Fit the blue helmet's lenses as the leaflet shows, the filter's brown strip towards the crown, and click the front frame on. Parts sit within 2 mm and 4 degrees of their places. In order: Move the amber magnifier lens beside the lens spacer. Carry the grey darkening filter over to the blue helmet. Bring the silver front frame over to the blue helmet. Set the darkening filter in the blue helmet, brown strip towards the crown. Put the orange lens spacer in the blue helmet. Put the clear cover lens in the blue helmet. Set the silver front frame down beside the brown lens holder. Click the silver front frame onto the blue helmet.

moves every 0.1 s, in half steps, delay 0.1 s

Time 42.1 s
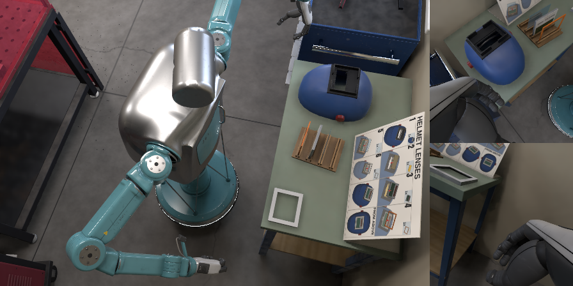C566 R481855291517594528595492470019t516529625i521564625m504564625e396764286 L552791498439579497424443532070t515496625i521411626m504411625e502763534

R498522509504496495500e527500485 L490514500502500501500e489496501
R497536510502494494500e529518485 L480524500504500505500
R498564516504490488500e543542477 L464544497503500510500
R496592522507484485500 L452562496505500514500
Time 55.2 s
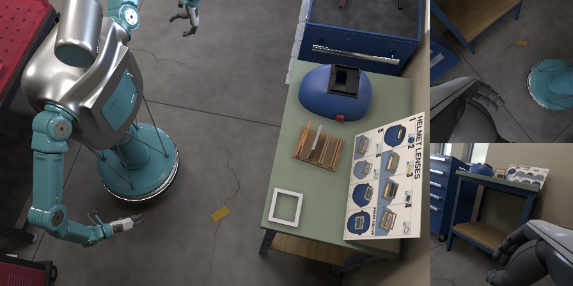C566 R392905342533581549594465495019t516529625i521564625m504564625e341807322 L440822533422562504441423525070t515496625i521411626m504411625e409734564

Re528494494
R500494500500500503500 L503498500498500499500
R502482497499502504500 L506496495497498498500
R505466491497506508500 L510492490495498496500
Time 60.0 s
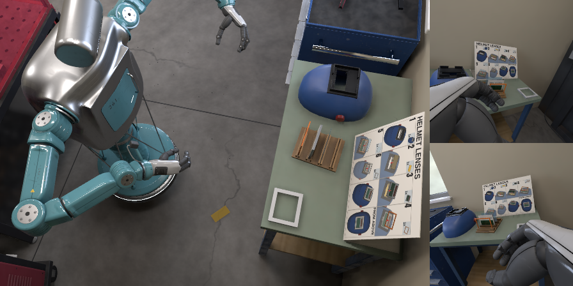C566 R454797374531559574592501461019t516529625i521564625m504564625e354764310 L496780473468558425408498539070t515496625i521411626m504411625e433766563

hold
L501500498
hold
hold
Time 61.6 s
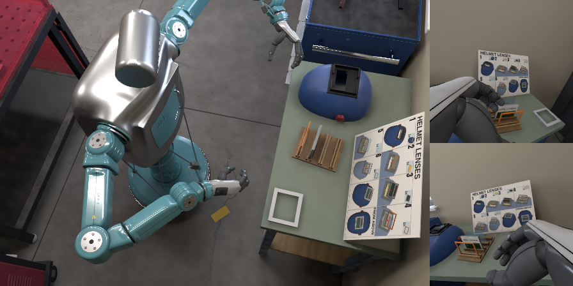C566 R505796355531558575592500462019t516529625i521564625m504564625e402764291 L546780452469557424407499538070t515496625i521411626m504411625e480767544

B543500500
B534500500
B523500500
B511500500
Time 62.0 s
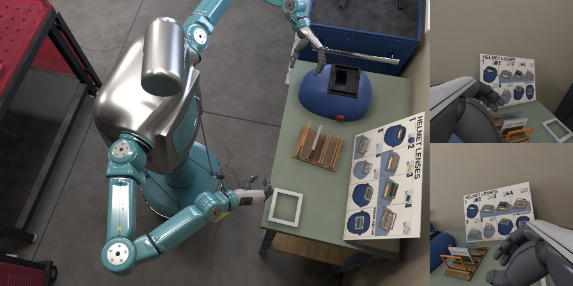C566 R522796348531558575592500462019t516529625i521564625m504564625e421764283 L563780445469557424407499538070t515496625i521411626m504411625e498767536

hold
hold
hold
hold
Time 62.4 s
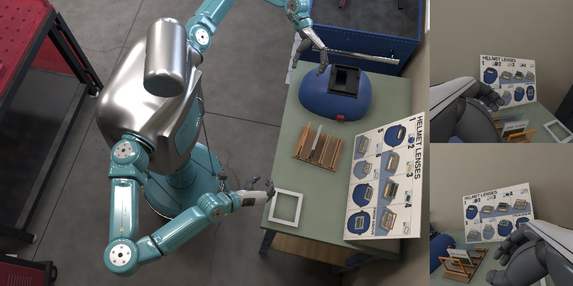C566 R522795347531558575592500462019t516529625i521564625m504564625e423764282 L563780445469557424407500538070t515496625i521411626m504411625e501767535

hold
hold
R502500501 L500500500m500501500
R509506505503500500500 L502502497499500502500t500494500i500505500m500506500
R521514509507500498500 L505506491496500502500t500489500i500511500m500512500
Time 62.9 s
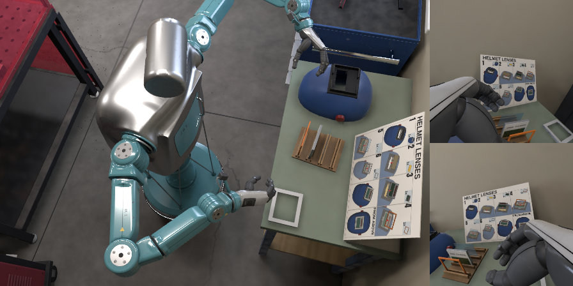C566 R523796348531558575592500462019t516529625i521564625m504564625e423764282 L564780445469557424407499538069t515495625i521411626m504411625e501767535

R539526515511500496500 L511512486493500502500t500489500i500511500m500512500
R556538523515500494500 L517516478492500504500t500490500i500511500m500512500
R565544527516500492500 L525520471489500504500t500490500i500512500m500511500
R568546530517502491500 L529522466486500505500t500491500i500507500m500505500
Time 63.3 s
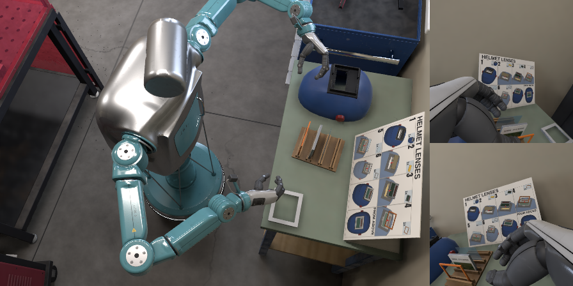C566 R532802352532550580593500462019t516529625i521564625m504564625e432768283 L567782441467553422408499538043t515483625i521424626m504426625e504770534

R570544531519502492500 L528524464485500506500t500496500i500506500m500505500
R570544531519502492500 L528526461484500505500t500496500i500503500
R568546533519502492500e550594544 L529528459484500505500t500498499i500503499m500501499
R565548537519500492500e545598553 L529530459485500506500t500493499i500505499m500503499
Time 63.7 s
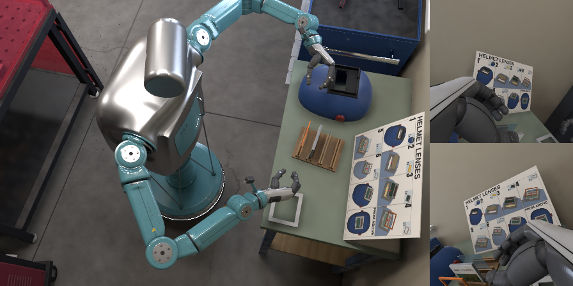C566 R547811359535537586593500462019t516529625i521564625m504564625e445783288 L573787432465542416408500539029t515476625i521432626m504432625e511780528

R561546545516500492500e545590560 L529530462485500506500t500498500i500501500m500501500
R556544551515502494500e543580566 L528528464485498506500i500499500m500500501
R551544555515502494500 L523524470486498505500
R546540551513500493500 L517518475490500503500i500499500
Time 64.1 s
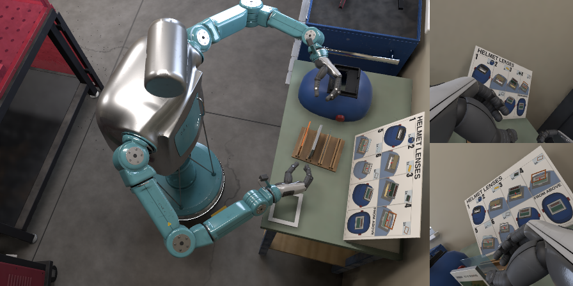C566 R560820369536524590593501462019t516529625i521564625m504564625e455801300 L579793424463531412408499539025t515473624i521433625m504433625e516789520

R535532537509500495500 L512512484493500502500
R521522522 L509506489
R510510510503502500500 L502504494497500500500
hold
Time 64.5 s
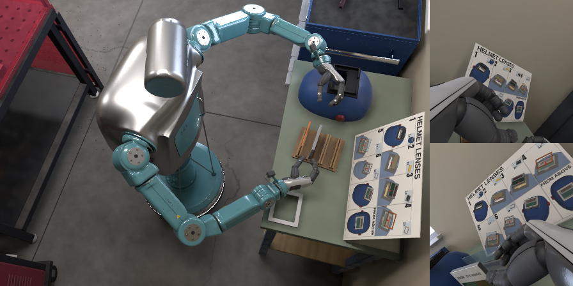C566 R566826376537518591593500463019t516529625i521564625m504564625e462808310 L581795421463526411408500539026t515473625i521433625m504433626e519794515

hold
hold
R502502504
R505504509
R508506516
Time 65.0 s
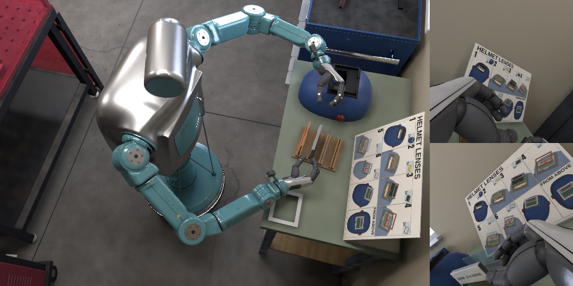C566 R567826376537517591593500462019t516529625i521564625m504564625e462809311 L581795421463526411408500539026t515473625i521433625m504433626e518795515

R510506523
R514508528
R515508529
R514508528
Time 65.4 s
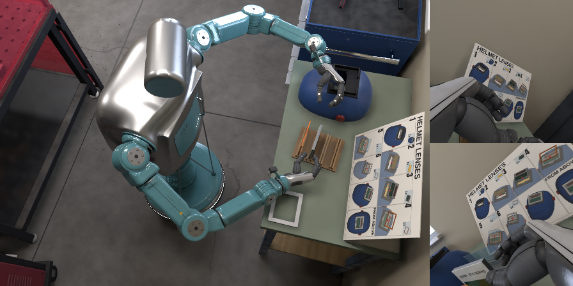C566 R569828381537517591593500462019t516529625i521564625m504564625e465811315 L581795421463526411408500539026t515473625i521433625m504433626e518795515

R513508525
R510506520
R506502512
R502502504
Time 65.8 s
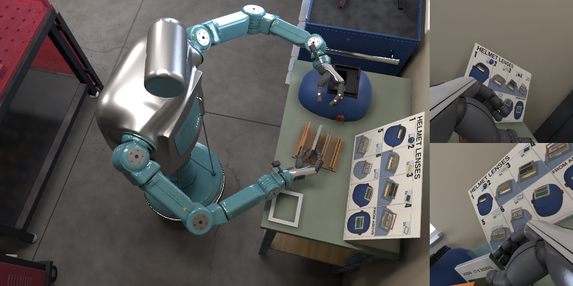C566 R572829387537517591593500462019t516529625i521564625m504564625e467813321 L581795421463526411408500539026t515473625i521433625m504433626e518794515

hold
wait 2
Rt500506500i500495500m500495500
hold
Rt500506500i500495500m500495500
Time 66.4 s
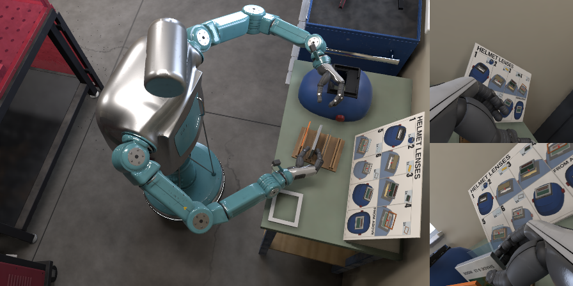C566 R572829387537517591593500462017t516530625i521563625m504563625e467813321 L581795421463526411408500539026t515473625i521433625m504433626e518795515

Rt500505500i500494500m500495500
Rt499505500i500495500m500495500
Rt499500500i500494500m500499500
Rt501511496i499494497m500497498
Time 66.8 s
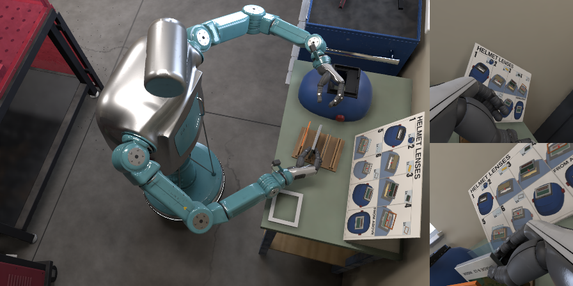C566 R572829387537517591593500462006t515536625i522557626m504557626e467813321 L581795421463526411408500539026t515473625i521433625m504433626e518795515

Rt502522491i499488494m500494496
Rt504530486i498483491m500491495
Rt503528487
Ri499482492m501490496
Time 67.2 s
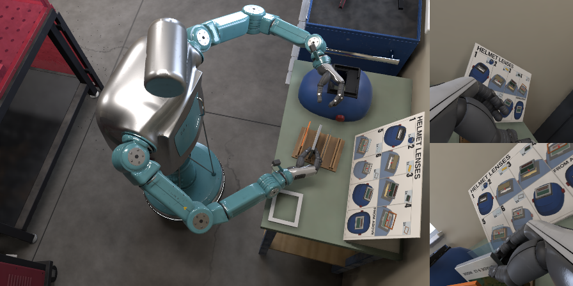C566 R572829387537517591593500462003t515538624i521556625m504557625e467813321 L581795421463526411408500539026t515473625i521433625m504433626e518795515

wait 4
R500500500
R500498500
R500494500
R500492500
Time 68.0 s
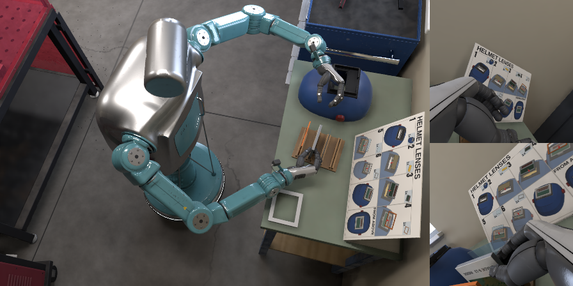C566 R572829387537517591593500462003t515538624i518556625m505556625e467813321 L581795421463526411408500539026t515473625i521433625m504433626e518795515

R500490500
R500492500
R499494502
hold
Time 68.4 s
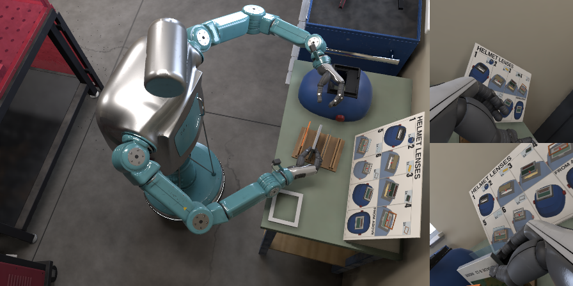C566 R572828387537517591593500462003t514538624i518556625m505557626e467813321 L581795421463526411408500539026t515473625i521433625m504433626e518795515

hold
R500500500
hold
hold
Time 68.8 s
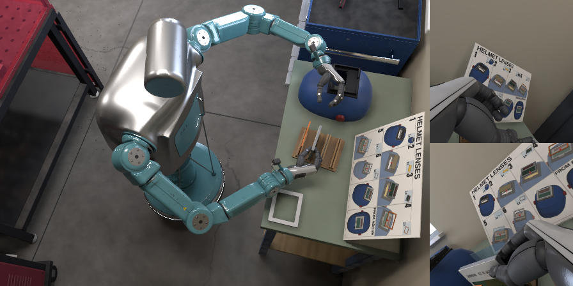C566 R572827387537517591593500462003t515538624i518556625m505557626e467813321 L581795421463526411408500539026t515473625i521433625m504433626e518795515

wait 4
Ri502481491m499489494
hold
hold
Ri503480491m501491495
hold
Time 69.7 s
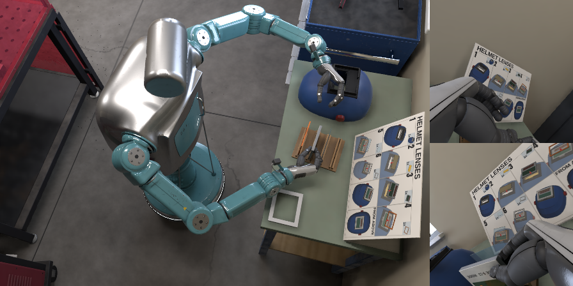C566 R572827387537517591593500462003t514538624i517556625m503556625e467813321 L581795421463526411408500539026t515473625i521433625m504433626e518795515

Rt504527488i501482492
Ri497486494
hold
Ri501482492
